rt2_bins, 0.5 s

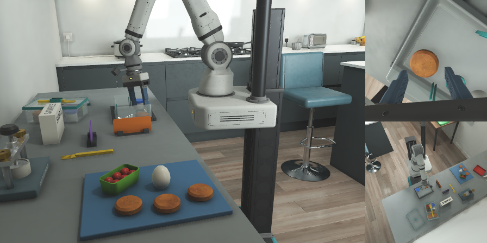R 379 43 59, -13 12 -98, 73 -66 -17, 58. Base. Camera 291 1267 383, -7 -95 -32, -100 7 -2

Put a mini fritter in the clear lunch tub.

0 133 90 135 115 116 95 133 128 128 128
